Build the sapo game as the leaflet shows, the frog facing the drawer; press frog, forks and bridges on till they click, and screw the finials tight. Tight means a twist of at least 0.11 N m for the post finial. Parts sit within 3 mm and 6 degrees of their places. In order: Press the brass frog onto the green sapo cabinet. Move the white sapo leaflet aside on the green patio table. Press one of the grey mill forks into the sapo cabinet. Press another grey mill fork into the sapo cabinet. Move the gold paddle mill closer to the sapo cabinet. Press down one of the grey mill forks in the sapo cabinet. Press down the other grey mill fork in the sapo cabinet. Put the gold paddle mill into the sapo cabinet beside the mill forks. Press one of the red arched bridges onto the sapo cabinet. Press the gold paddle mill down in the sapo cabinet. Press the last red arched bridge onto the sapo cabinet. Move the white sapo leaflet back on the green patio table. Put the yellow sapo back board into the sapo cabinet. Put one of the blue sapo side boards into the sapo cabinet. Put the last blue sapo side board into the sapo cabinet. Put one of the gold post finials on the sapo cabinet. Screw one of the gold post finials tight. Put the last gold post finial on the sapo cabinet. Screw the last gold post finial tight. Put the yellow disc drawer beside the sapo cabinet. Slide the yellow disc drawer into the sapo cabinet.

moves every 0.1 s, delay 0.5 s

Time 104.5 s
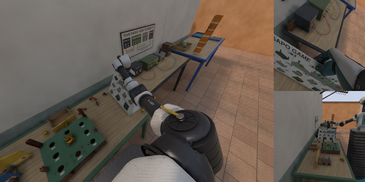C546 R477631418463592487568536564000t516540624i524553625m506551626r490543556l478542551e502588331 E454546

hold
R500498498
hold
hold
Rt502521492i497491496m500488494
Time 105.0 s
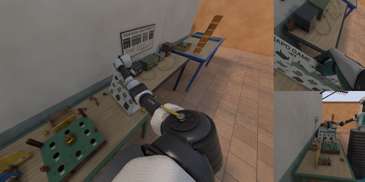C546 R477631419462592487568537564000t516540624i525552625m505551625r490543556l478542551e502588332 E454546

Rt500506498i499497499m500496498
Rt500499500i500501500m499501500
Rt500497500i500503500m499503500
Rt500495500i500505500m499506500
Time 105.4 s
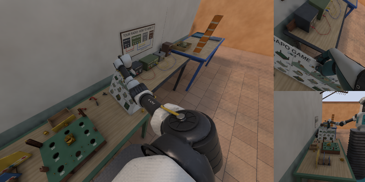C546 R477631419462592487568537564000t516540624i525553625m505551625r490543556l478542551e502588331 E454546

Rt500482499i502518500m500517499r500499502l500500503
Rt500481499i500520500m500520499r500498506l500499504
Ri499515500r500499504l501497506
Rt499494500i498506500m501507500r500499506l501499503
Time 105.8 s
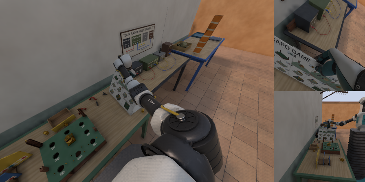C546 R477631419463592487568537564000t516538625i525554625m505553626r490543556l478542551e502588331 E454546

Rr500499505
Rl500500502
hold
R502496499r500500501
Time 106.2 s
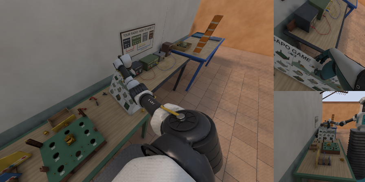C546 R477631419463592487568537564035t516521624i525572625m505571625r490541560l478541554e502588331 E454546

R505487502l501500501
R509477505r500500501
R513469508
R516467508499500499500l500499501
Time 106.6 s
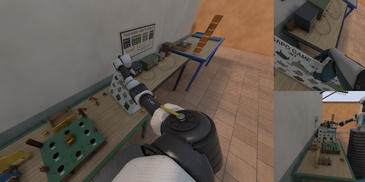C546 R477631419463592487568537564042t515518624i524575625m506575625r490540565l478540557e502588331 E454546

R520469504498499497500
R523474498496499496500
R524480494496499496500
R519485493497499497500
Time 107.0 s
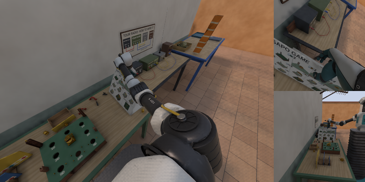C546 R480626421463592487568537564042t515518624i524575625m506575625r490540566l479540559e503584333 E454546

R511491495498499498500
hold
hold
hold
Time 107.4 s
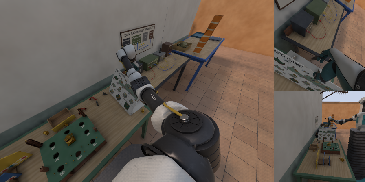C546 R488615422466593483569536563042t515518624i524575625m506575625r490540566l478539559e506579337 E454546

hold
R501498497
hold
R500498497
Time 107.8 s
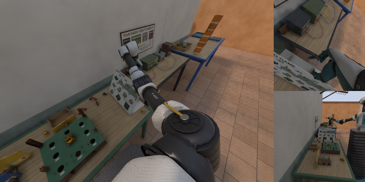C546 R492612421468593481569536563042t515518624i524575625m506575625r490540566l478539559e507578337 E454546

hold
hold
hold
B500500501
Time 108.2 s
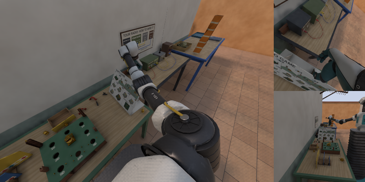C546 R492612421468593481569536563042t515518624i524575625m506575625r490540566l478539559e507579337 E454546

B499499506
B498496515
B497494526
B495492536
B494489546
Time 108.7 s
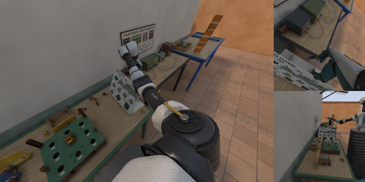C546 R492612421468593481569536563042t515518624i524575625m506575625r490540566l478539559e507579337 E454546

B493487554
B493485563
B492484569
B491482574
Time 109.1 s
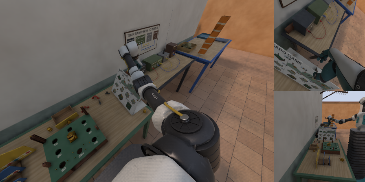C546 R492612421468593481569536563042t515518624i524575625m506575625r490540566l478539559e507579337 E454546

B490481578
B490481581
B491481583
B491480582
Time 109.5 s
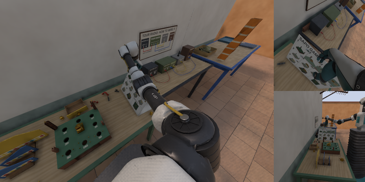C546 R492612421468593481569536563042t515518624i524575625m506575625r490540566l478539559e509579337 E454546

B491480580
B491482577
B491483573
B491484568
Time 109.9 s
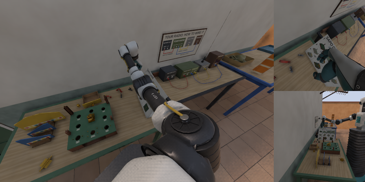C546 R492612421468593481569536563042t515518624i524575625m506575625r490540566l478539559e509579337 E454546

B492485562
B494488552
B495490544
B496492534
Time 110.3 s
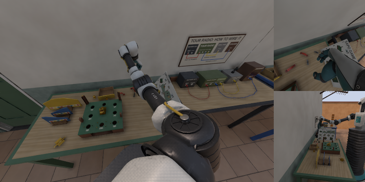C546 R492612421469593481569536563042t515518624i524575625m506575625r490540566l478539559e507579337 E454546

B497494524
B498497514
hold
hold
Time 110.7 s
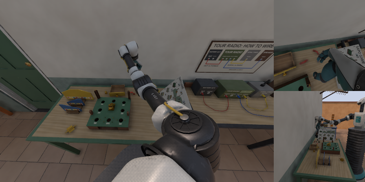C546 R492612421469593481569536563042t515518624i524575625m506575625r490540566l478539559e506579337 E454546

hold
hold
hold
R501500498
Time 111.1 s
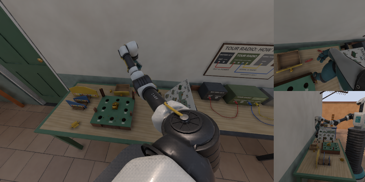C546 R492612421469593481569536563042t515518624i524575625m506575625r490540566l478539559e507579337 E454546

R500504498e500505501
R500511498e500512501
R500520497e500520501
R500524498e501523501
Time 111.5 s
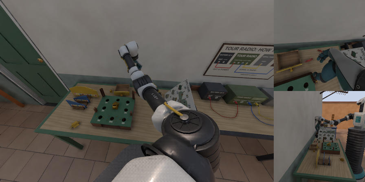C546 R492612421468593481569536563042t515518624i524575625m506575625r490540566l478539559e507579337 E454546

R500524498e501524501
R500522498e500523502
R500518498e500521502
R500517498e500520502
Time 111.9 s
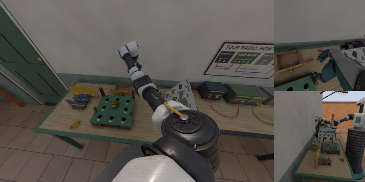C546 R492613421469593481569536563042t515518624i524575625m506575625r490540566l478539559e507579337 E454546

R500516498e500520502
R501517498e500521502
R501516498500500500500e500521503
R500519498e500523503
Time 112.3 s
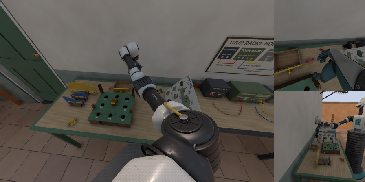C547 R493614420469593481569536563042t515518624i524575625m506575625r490540566l478539559e508581336 E454546

R500518498e501524503
R500514498e501523503
R501506498e501516504
hold
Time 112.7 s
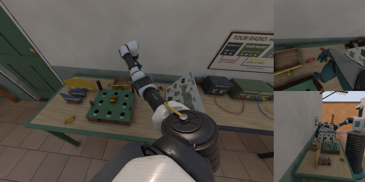C547 R494614419469593481569536563042t515518624i524575625m506575625r490540566l478539559e510581336 E454546

R500496498
hold
hold
hold
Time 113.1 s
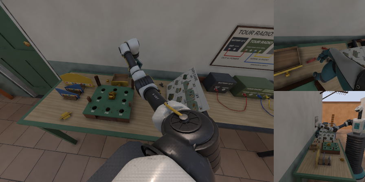C548 R496611417469593481569536563042t515518624i524575625m506575625r490540566l478539559e512582335 E454546

R513504500501500498500t500505500i500496500m500496500
R527508501502501497500m500495500
R540514500503501495500i500496500m500496500
R546518500504501494500t501506499i499497500m500497499r500500499
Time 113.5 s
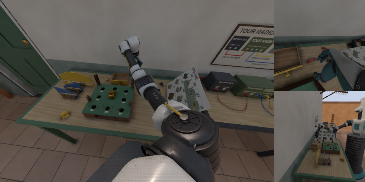C548 R496610417468593481569536563042t515518624i524575625m506575625r490540566l478539559e512581335 E454546

R549520500504501494500t500499500i500501500m501500500r500500499
R549520500504501494500t501509498i499496499m500495499r500500498l501500499
R549519499504501494500t500499500i501500500m500501500r500500501l501500500
R548519499504501493500t500506499i500496500m500497500r500500499l501500499
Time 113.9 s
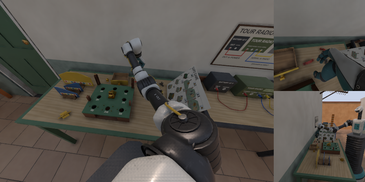C548 R506614418472595483571532563034t515522624i524571625m506570625r490540566l478539559e519585334 E454546

R549519499504501493500t499496501i500501501m500503501r500500501l500500501
R550521499504501494500
R550521500504501494500i500502500
R549522501504501494500
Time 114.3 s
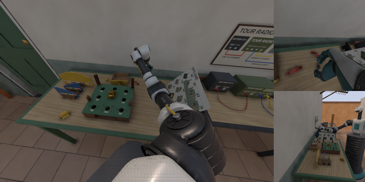C548 R523622418479597488574523563026t516527623i523569625m506568624r490540565l479539559e531590332 E454546

R548521501504502494500
R546520500504502494500
R540517500503501494500
R530513499502500495500
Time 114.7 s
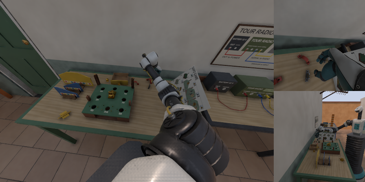C548 R547632419489599494576512563030t515525624i523570625m506570625r490540566l479539560e550593327 E454546

R517506499
R506501499
hold
hold
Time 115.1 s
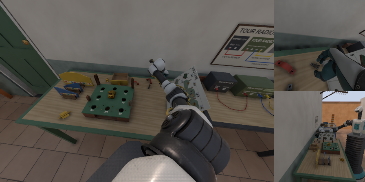C548 R565641420497600499578503562031t515524624i524570625m506570625r490540566l479539560e559593324 E454546

hold
hold
hold
hold
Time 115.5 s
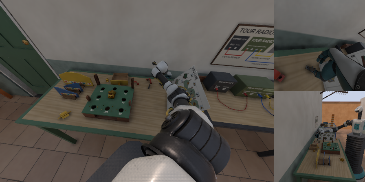C548 R570643421500600500578500562031t515524624i524570625m506570625r490540566l479539560e560593323 E454546

R499498498
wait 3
R499504498501502500500
R498511497501503500500
R498518497500503500500
R499521498
R499521498
R500518497
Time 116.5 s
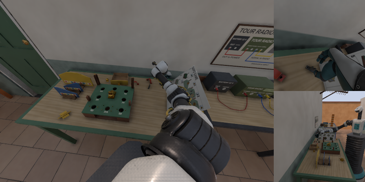C548 R570644421500600500579500562031t515524624i524570625m506570625r490540566l479539560e559593323 E454546

R500510498
R500503498
hold
hold
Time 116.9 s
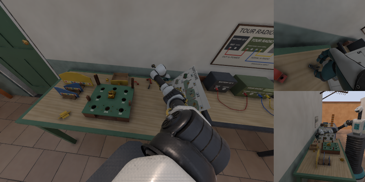C548 R569653420500600500580500559031t515524624i524570625m506570625r490540566l479539560e553596323 E454546

hold
hold
R501496498
hold
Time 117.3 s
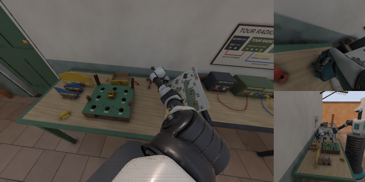C548 R569656420500600500580500559031t515524624i524570625m506570625r490540566l479539560e551597324 E454546

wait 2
R501498498500499500500
R503498498500498500500
hold
R501497498501499500500
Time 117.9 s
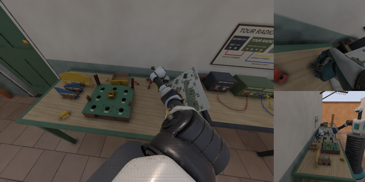C548 R570656420500600500580500559031t515524624i524570625m506570625r490540566l479539560e551597324 E454546

hold
hold
hold
hold
hold
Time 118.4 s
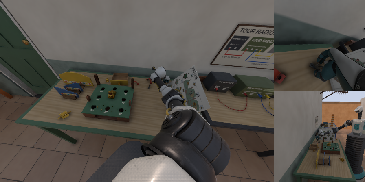C548 R570656420500600500579500561031t515524624i524570625m506570625r490540566l479539560e553597323 E454546

R499498497
hold
hold
R500498498
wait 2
Rt500505500i500496500m500495500
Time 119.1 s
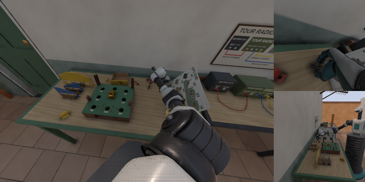C548 R570656420500600501579500561031t515524624i524570625m506570625r490540566l479539560e553597323 E454546

hold
Ri500496500m500495500
Rt500504500i500496500m500495500
Ri500496500m500495500
Rt500503500i500496500m500495500
Rt500503500i500496500m500495500
Rt500504500i500496500m500495500
